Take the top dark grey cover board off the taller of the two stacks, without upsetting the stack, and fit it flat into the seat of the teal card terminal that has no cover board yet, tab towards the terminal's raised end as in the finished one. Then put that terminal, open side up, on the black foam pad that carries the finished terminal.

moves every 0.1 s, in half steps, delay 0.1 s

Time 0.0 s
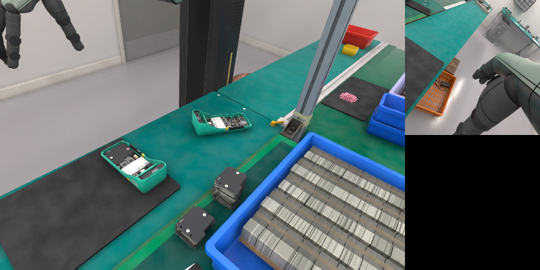C540 R421561384500600500431500428115t519487648i527625649m505626650r484626645e477541476

hold
R520504495500496500500t500503501i500496501m500496500r500496500
R551512489500488500500t500507501i500493501m500493500r500493500
R577520486500482500500t500510501m500490500r500490500
R591524484500478500500t500505500i500496500m500495500r500495500
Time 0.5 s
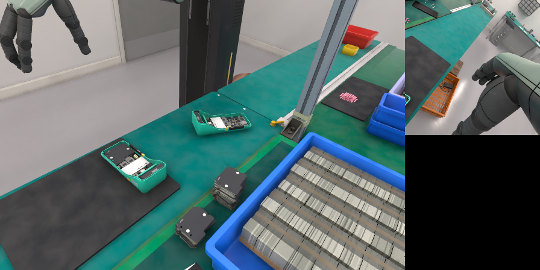C540 R429563382500600500435500424107t520493649i527619650m505620650r484620645e479541478

R594524480500476500500t500504500i500496500m500495500r500496500
R594524480500476498500t500499500i500501500m500499500
R594524480500476498500t500506501i500498500m500498500r500498500
R596526482500476498500t500501500i500499500
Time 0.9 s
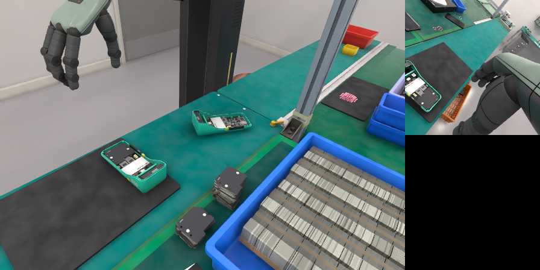C540 R447567378499600500448500415099t520497649i527616650m505615650r484615645e480541484

R596524482498476498500t500502500i500499500
R596524482499476496500t500507501i500497501m500497500
R595526488499476496500t500514501i500493501m500495500
R596528496500474498500t500498499i500501499m500501500
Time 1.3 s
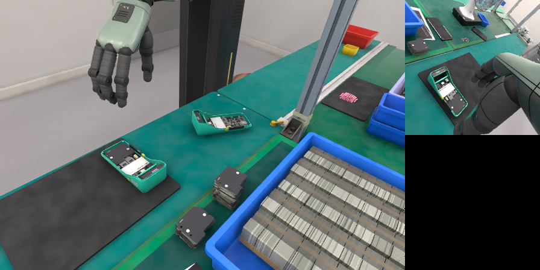C540 R471573373499600500467500406090t520503650i527613651m505612650r484615645e479541486

R594528512500472498500i500502499m500502500
R590530529500470498500
R582532544499468496500t500496500
R576530557499468496500
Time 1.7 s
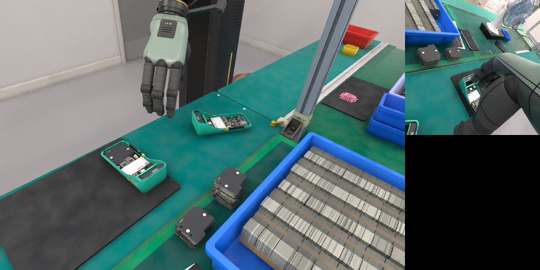C540 R492580377499600500488500401094t520500649i527614650m505613650r484615645e476540489

R569530564500468498500
R563534569500468498500
R553544572500470498500
R543556571502474498500
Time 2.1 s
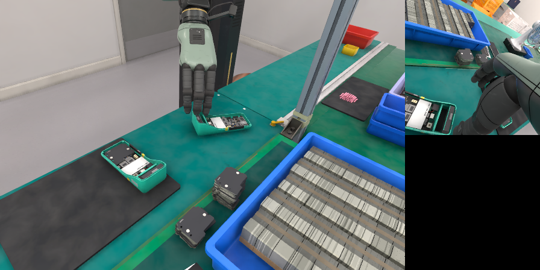C540 R507587391499600500512500401096t520498649i527614650m505613650r484614645e470538500

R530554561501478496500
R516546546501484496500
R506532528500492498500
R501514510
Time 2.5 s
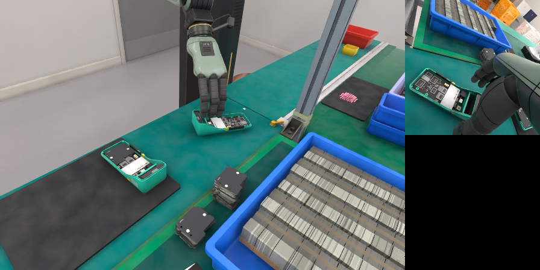C540 R513597403500600500526500403096t520498649i527614650m505613650r484614645e463535508

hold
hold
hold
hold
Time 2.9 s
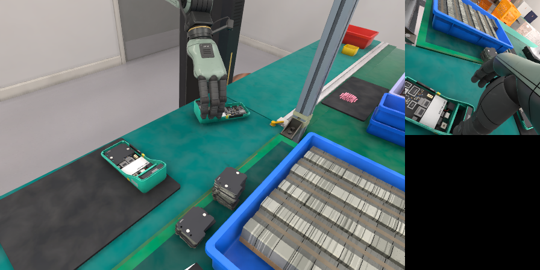C540 R513599404500600500527500404096t520498649i527614650m505613650r484614645e463535509

R502500504500498500500t500499500
R512502519500496500500t500503500i500497500m500496500r500496500
R525504535500494500500i500496500m500495500r500495500
R530512545500494500500t500504500i500496500
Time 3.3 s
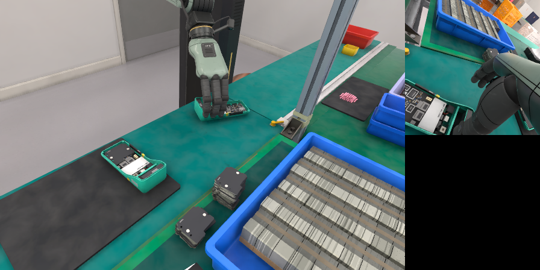C540 R515600407500600500529500404092t520500649i527612650m505611650r484612645e461534509

R530524547502494500500t500503500i500497500r500498500
R520542530502494500500t500504500m500498500
R507554511t500499500m500499500
R502552502500500498500t499500500
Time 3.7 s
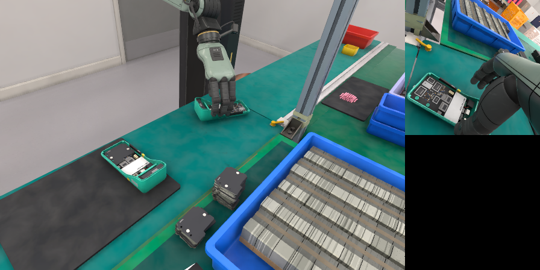C540 R520607415499600500533500406085t520504649i527608650m505608650r484609645e454533508

R502542500m500501500
R500524500t500501500
hold
hold
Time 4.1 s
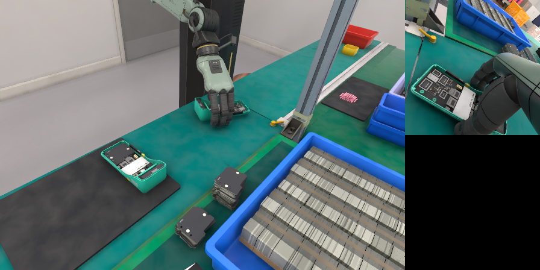C540 R520614415500600500533500406086t519503649i527608650m505608650r484609645e455534507

Rt500498500i500499500m500498500r500498500
Ri500496500m500495500r500495500
Ri500496500m500495500r500495500
Rt500498500i500496500m500495500r500495500
Ri500496500m500495500r500495500
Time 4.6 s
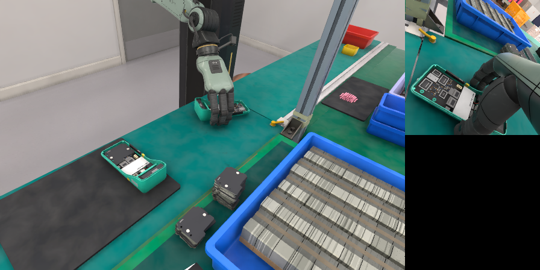C540 R520614415500600500533500406083t519501649i527604650m505604650r484604645e455534507

Ri500495500m500495500r500495500
Rt500499500i500495500m500495500r500495500
Rt500499500i500495500m500495500r500495500
Ri500495500m500495500r500495500
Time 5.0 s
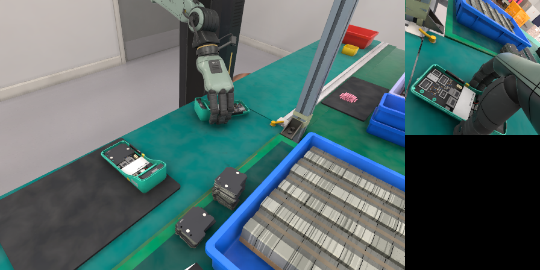C540 R520614415500600500533500406079t519500649i527599650m505597650r484598645e455534507

Rt501499500i500495500m500495500r500495500
Ri500495500m500495500r500495500
Rt500499500i500495500m500495500r500495500
Ri500495500m500495500r500495500
